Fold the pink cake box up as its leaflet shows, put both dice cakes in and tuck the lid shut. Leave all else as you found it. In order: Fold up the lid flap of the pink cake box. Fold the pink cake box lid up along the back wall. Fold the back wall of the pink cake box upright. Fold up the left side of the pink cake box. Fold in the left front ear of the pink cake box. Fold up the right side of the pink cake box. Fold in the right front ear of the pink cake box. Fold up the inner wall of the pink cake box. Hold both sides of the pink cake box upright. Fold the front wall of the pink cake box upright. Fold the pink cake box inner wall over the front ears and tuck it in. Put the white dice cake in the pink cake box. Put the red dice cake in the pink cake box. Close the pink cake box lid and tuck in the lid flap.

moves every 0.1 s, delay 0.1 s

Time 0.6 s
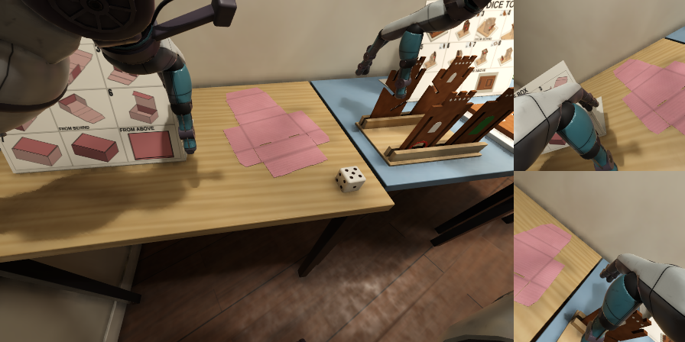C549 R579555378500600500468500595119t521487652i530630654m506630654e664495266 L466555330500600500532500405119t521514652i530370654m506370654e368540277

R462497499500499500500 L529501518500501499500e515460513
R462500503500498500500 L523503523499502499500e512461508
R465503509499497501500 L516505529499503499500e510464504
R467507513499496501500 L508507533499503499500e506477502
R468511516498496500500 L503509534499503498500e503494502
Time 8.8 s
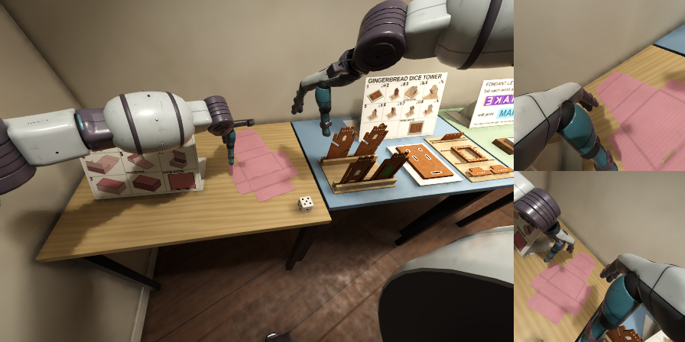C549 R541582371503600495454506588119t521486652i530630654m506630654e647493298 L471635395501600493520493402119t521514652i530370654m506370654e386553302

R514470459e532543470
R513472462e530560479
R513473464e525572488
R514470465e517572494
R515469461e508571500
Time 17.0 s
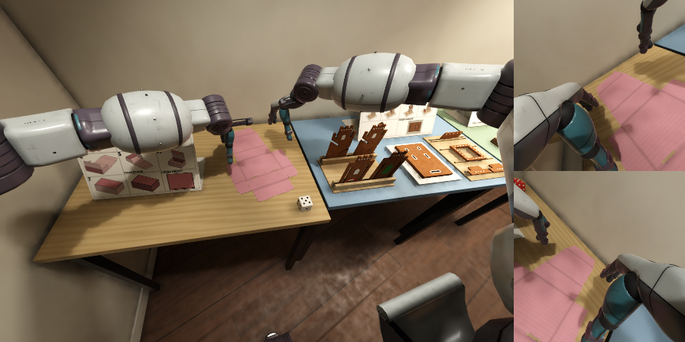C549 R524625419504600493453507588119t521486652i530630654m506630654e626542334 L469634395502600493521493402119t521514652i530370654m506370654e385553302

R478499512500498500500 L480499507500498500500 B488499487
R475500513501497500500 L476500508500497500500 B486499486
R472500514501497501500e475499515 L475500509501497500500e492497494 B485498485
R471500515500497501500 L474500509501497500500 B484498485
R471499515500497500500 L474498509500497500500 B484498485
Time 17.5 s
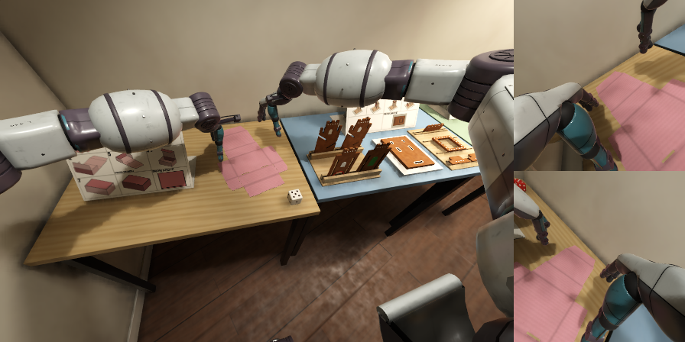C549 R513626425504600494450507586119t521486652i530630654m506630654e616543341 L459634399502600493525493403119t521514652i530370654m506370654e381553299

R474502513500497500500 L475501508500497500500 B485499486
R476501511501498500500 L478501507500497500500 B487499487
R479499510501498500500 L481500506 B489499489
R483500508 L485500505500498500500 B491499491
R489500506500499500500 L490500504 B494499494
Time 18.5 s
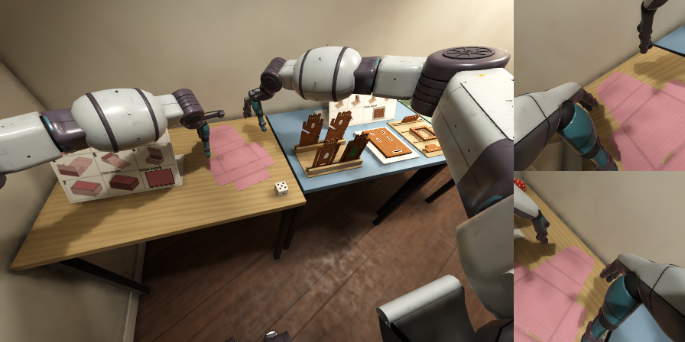C549 R497626433504600494445507583119t521486652i530630654m506630654e601545348 L444634404502600493530493405119t521514652i530370654m506370654e377553295

hold
hold
hold
hold
hold
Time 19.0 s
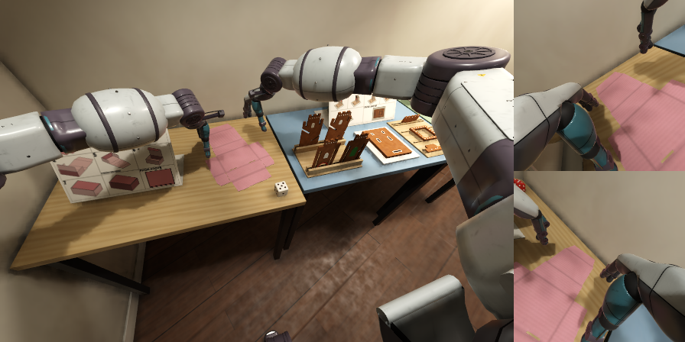C549 R497626433504600494445507583119t521486652i530630654m506630654e600545349 L444634404502600493530493405119t521514652i530370654m506370654e377553296

hold
hold
Li498500500m500512500
Li495500500m500541491
Li493500499m501566465
Li494500499m502559445
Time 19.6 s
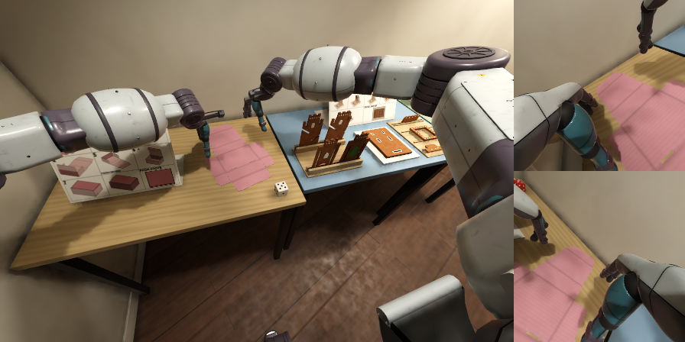C549 R497626433504600494445507583119t521486652i530630654m506630654e600545349 L444634404502600493530493405109t521514652i527371653m506398651e377553296

Lm499532453
Li497498499m501512472
Li498499500m502503489
hold
hold
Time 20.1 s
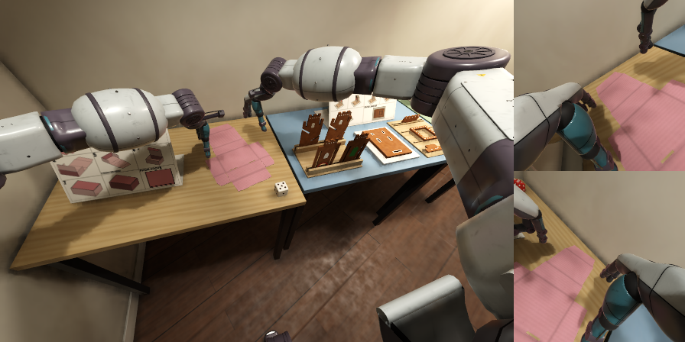C549 R497626433504600494445507583119t521486652i530630654m506630654e600545349 L444634404502600493530493405086t521514652i522370653m509445594e377553296

hold
Ri499500500m500495500
Ri497500500m500471496
Ri494500499m501439476
Ri493500499m502436452
Rm502458448
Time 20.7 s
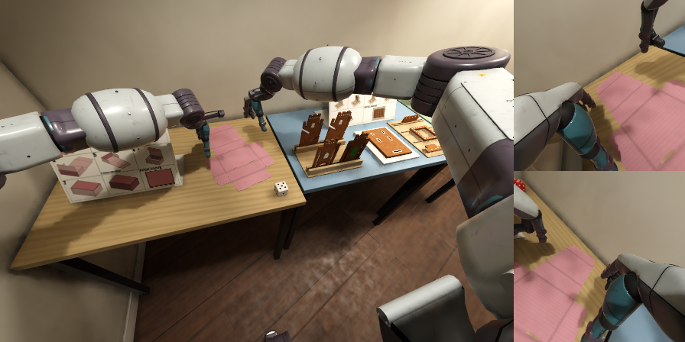C549 R497626433504600494445507583099t521486652i526629653m506584642e600545349 L444634404502600493530493405086t521514652i521370653m509445593e377553296

Rm502483466
Rm501495488
Rm501498493
Rm500499495
hold
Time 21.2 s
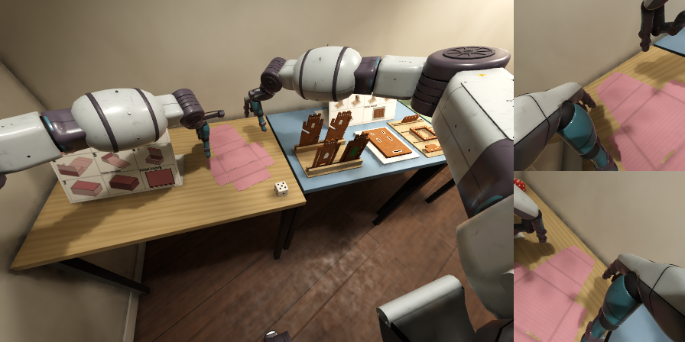C549 R497626433504600494445507583085t521486652i522629653m509555596e600545349 L444634404502600493530493405086t521514652i521370653m509445593e377553296

hold
R500508500t500502501i499491502 L500506500t500498501i500509502
R500516500t500506501i499487502 L500511499t500495501i500512502
R500521500t500509501i500485501 L500515499t500491501i500514501
R499520500t500511501i500488500 L500513500t500489501i500512500
R499519500t500511501i500489500 L500512500t500488501i500511500
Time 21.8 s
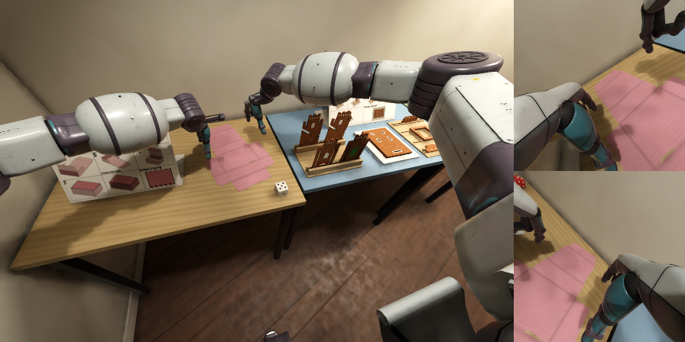C549 R497630433504600494445507583077t521489652i521619655m508554593e600547349 L444637403502600493530493405078t522511652i521380655m509445593e377555296

R499519499i500490498 L500513499i500510499
R500519499t500504499i501489492e497506501 L500513499t499496498i500511493
R500520499t500506499i502490486e497506501 L500513500t500494499i502510487
R500520500t500509499i503491483e497507500 L500513500t500492500i503510484e502504501
R501520500t500509499i502491489 L500513500t501491498i503509487e503504501
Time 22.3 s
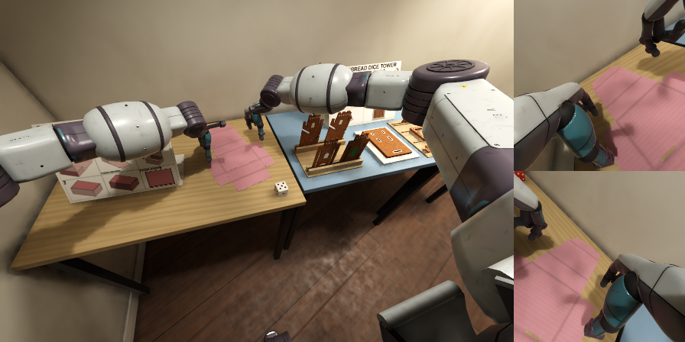C549 R497640432504600494445507583052t522504654i523598647m508554593e598551349 L444644403502600493530493405052t521496653i522401648m509445593e378559296

R501519500t500509494i501496495 L500513500t500490492i501504493e502505500
R501520500t501510487i500497499 L499515500t502488485i501503498e502508500
R500519500t502511481 L499515500t502489482i500501500e502508500
R499517500t502510485 L499512500t501490487
R499512499t499502501i500497499m500500499 L500507500t499498502i500504499m500500499
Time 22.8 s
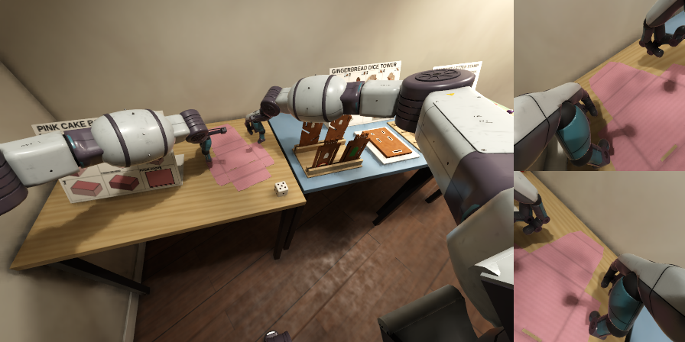C549 R497650433504600494445507583031t523521641i525590635m508554593e596556349 L444651403502600493530493405030t524478640i525410635m509445593e379562296

Rt499503505i501493498m500500496 Lt500502502i500501500m499500500
Rt500500498i500501500m500500499 Lt501500498
Rt501502494i499502501m500500501 Lt501498494i500498500
Rt501501494i499504501 Lt500498497i500499500
Rt500499500i500499499m500500501 Lt500496498i501504498m501500498
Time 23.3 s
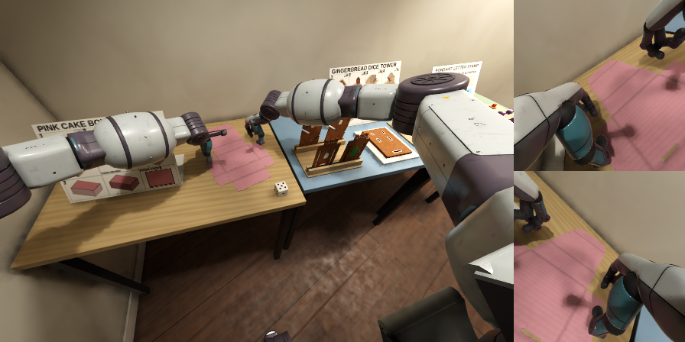C549 R497653433504600494445507583025t524526635i525588635m508554592e596557350 L444653403502600493530493405026t524475634i525411635m508445593e379563296

Rt500501499i500501500 Lt500499500i499500500m501500500
L500499499i500499501
Lm500500501
Li500499500
hold
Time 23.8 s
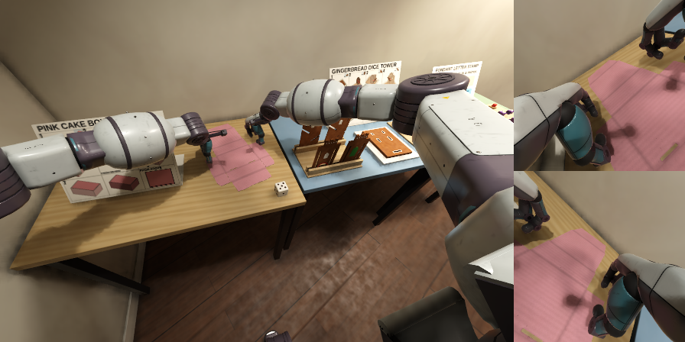C549 R497653432504600494445507583024t524527633i525589635m508554593e596557349 L444653403502600493530493405024t524473633i525411635m509446593e379563296

hold
R500508502 L499509502
R499516503 L499516503
R499520502 L499520502
R499515501 L499514502
R500508501 L500508500
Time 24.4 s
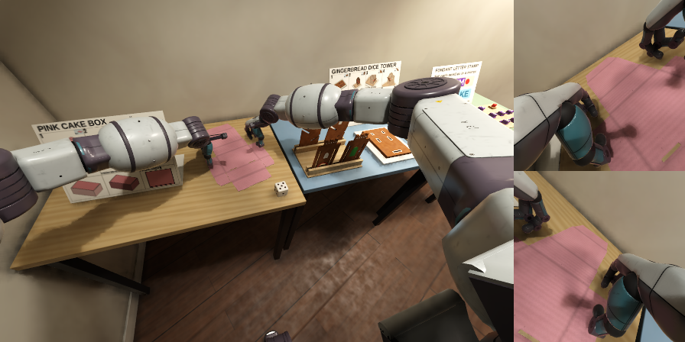C549 R496658433504600494445508583024t524527633i525590635m508554593e594560350 L444658404502600493530493405024t524473633i525411635m509445593e381566296

R500505499 L501505499
hold
hold
R501501498 L501501498e499497500
R503501495i500499500 L502501495
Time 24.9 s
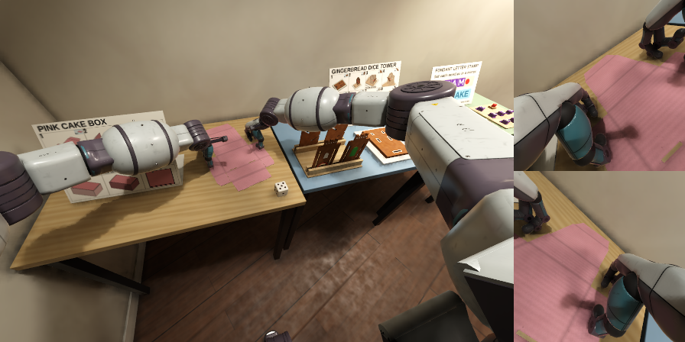C549 R496661433504600494445507583024t524527633i525590635m508554593e593561350 L444661404502600493530493405024t524473633i525411635m509445593e381568296

R504501493 L504500493
R504501493 L504500493
R503500494 L504500494
R502499495 L502499495500499500500i500500501
R499497495e503495500 L500498494
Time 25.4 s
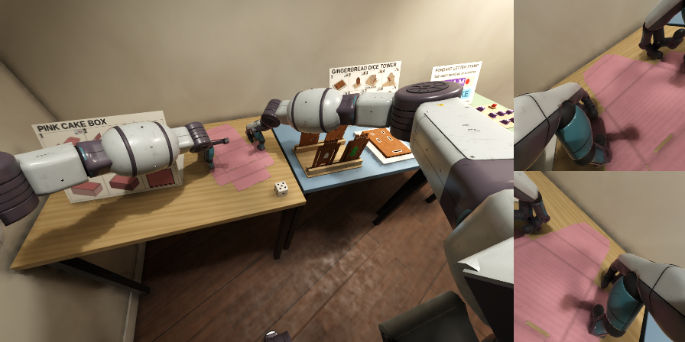C549 R498661430504600494445507583024t524527633i525589635m508554593e596561349 L445661401502600494530493405024t524473633i525411635m509445593e380567296

R497496493500499500500e502494500 L498497491
R495497488 L496497486500499500500
R494498484500498500500 L496498482500498500500
R493500480 L496501477
R493500480500498500500 L495501475499498500500e486498488
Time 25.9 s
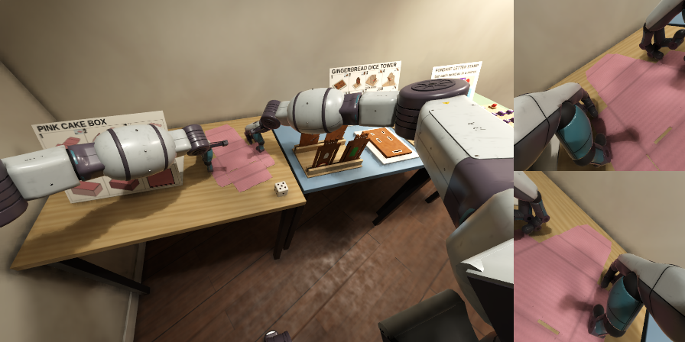C549 R496660425504600494444507582024t524527633i525589635m508554593e598560348 L445660395502600494532494406024t524473633i525411636m509445593e376567292

R493500480500498500500 L494500476e486496488
R493501480500498500500 L495500478500498500500e488497489
R495502483 L496503481
R496503487500499501500 L497503487
R498504493502499502500 L499504493502499501500
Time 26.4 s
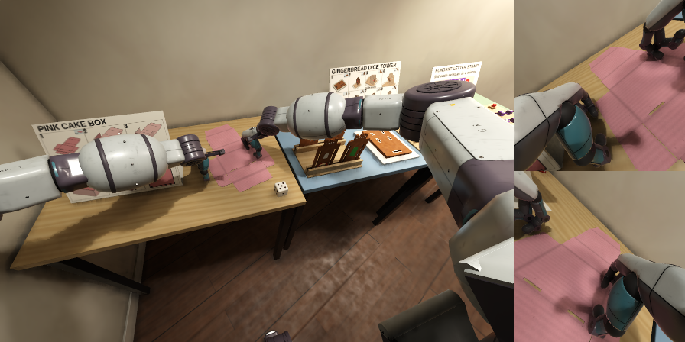C549 R493660416504600495441506581024t524527633i525589635m508554593e601560347 L442660384503600494535494407024t524473633i525411636m509445593e370567286

R500505498503499503500 L501504497504499502500
R501504500503500503500i500501500 L501503499504500502500
R500503500503500502500 L500503500503500501500
R498503504 L498502504i500500499
R495502508 L495502509
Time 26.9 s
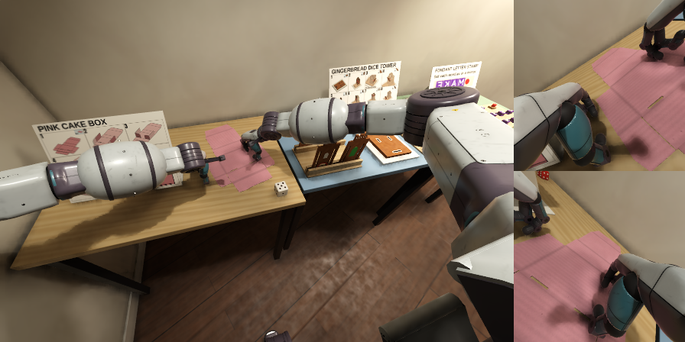C549 R492661414500600500441500580024t524527633i525588634m508554593e603563345 L442661382500600500536500407024t524473633i525411635m509445593e368569285

R493501512499500500500i499502502e488496507 L493501512499500500500i500499500
R493500512498500499500 L493499512498500500500
R495496509496500497500i499503502 L495495509496500499500e502491505
R497490506495500496500 L497490506494500498500e501487505
R498480504496500497500i499503501 L499480503i499499501e498484503
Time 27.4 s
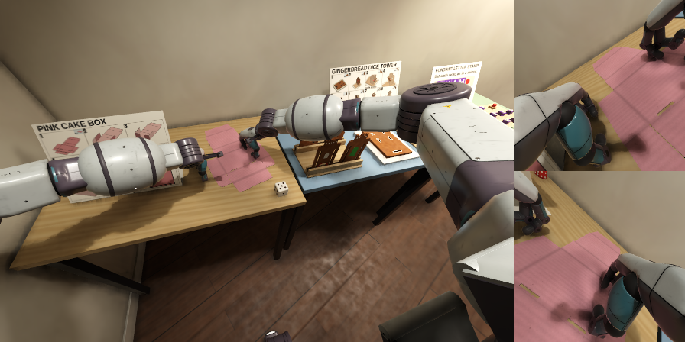C549 R490660418501600498440503580024t524527633i525588635m508554593e599561348 L439661386501600497536497407024t524473633i525411635m509445593e370568286

R499472502i500500499 L500472500e495483500
R499463501i500499499 L499462500e493480498
R500460501 L499461499i500501500e493479497
R500474500i500499500 L499475499
hold
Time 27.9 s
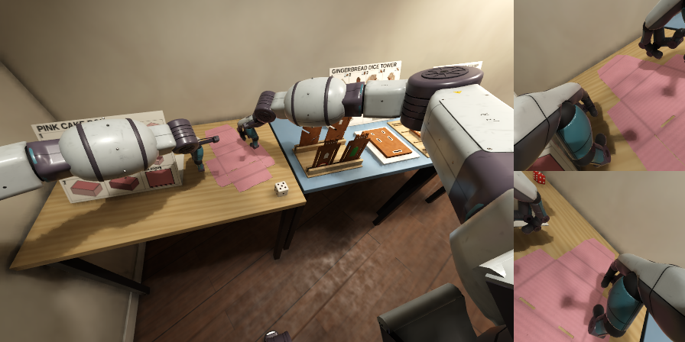C549 R489647419504600495441507580025t524527633i525590635m508554593e599553349 L439648387502600494536494407025t524473633i525410636m509445593e367558286

hold
R500501502
hold
L500499499
R500499499
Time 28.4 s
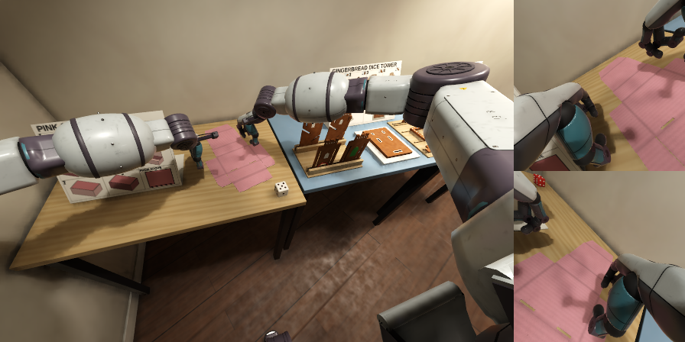C549 R489643419504600494441507580024t524527633i525589635m508554593e599552348 L439644386502600494536493407024t524473633i525411635m509445593e367557285

L500499498
R500500500
hold
hold
hold
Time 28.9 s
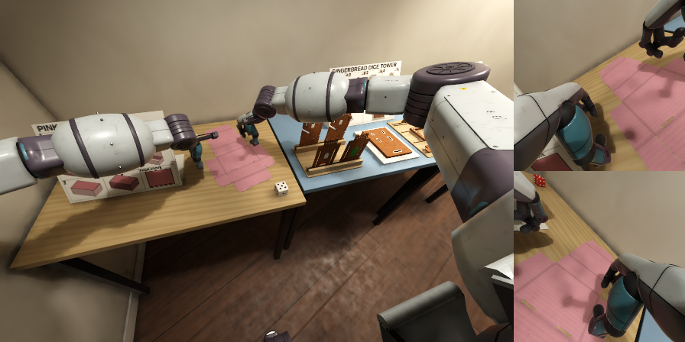C549 R489643419504600494441507580024t524527633i525589635m508554593e599552349 L439643386502600494536493407024t524473633i525411635m509445593e367557285

R501504503500507500500 L503505506500503500500
R502509507500513500500 L505509512500505500500
R502513509500517500500 L506513516500506500500
R502513510500517500500 L506511517500506499500
R501512509501517500500 L507511516500506499500
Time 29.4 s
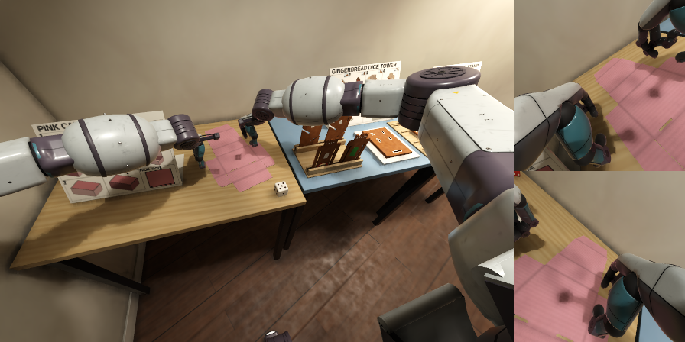C549 R490646422502600493456507589024t524527633i525589635m508554593e598554349 L441647391502600493530493405024t524473633i525411635m509445593e369559288

R501512508501517499500e487506504 L507511515500506500500
R500512509501517499500e485506505 L507512514501506500500
R500511511500517500500e484507504 L507511515501506500500
R501513510500517500500e484509504 L505512516500506500500
R501513510501516499500 L506510516500506500500
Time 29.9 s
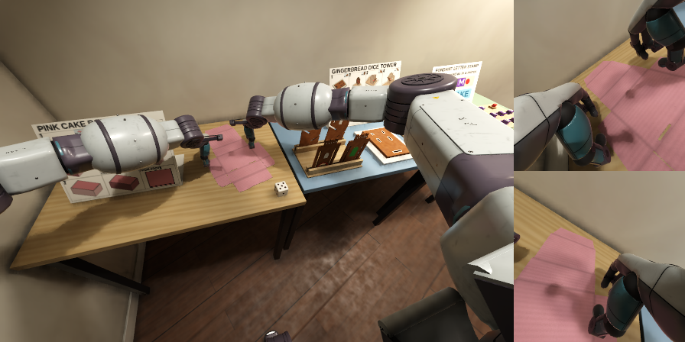C549 R490653427500600492484508598024t524527633i525589635m508554593e591558351 L444653399501600493519493402024t524473633i525411635m509445593e375562292

R501516506501510499500 L503515510
R500517502 L501517503e504507502
R500512500 L500514500
R500510499 L500510500501500500500
R500506499 L500506501
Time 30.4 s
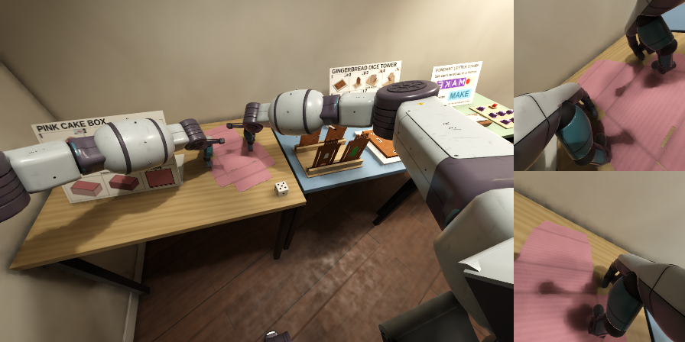C549 R491659429500600493496507600024t524527633i525589635m508554593e586562352 L445659402501600493515493401024t524473633i525411635m509445593e379565295

R500504499 L500504500
R499501497 L500501497
R498501494 L499501493i500499500
R498501491 L498501490
R498501490 L497501489
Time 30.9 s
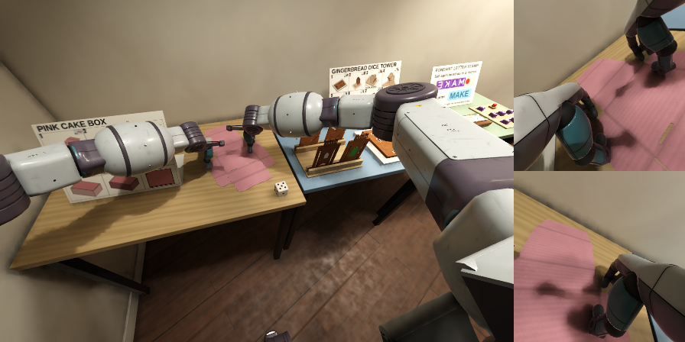C549 R490661427500600494496506600024t524527633i525589635m508554593e586563351 L445660401501600493515493401024t524473633i525411635m509445593e378566294

R497500489499499500500 L497500488
R496500488 L496500487500499500500
R495500487e501497500 L495501486
R494501486500499500500 L495501484499499500500
R494501485 L495501483499499500500e490496492
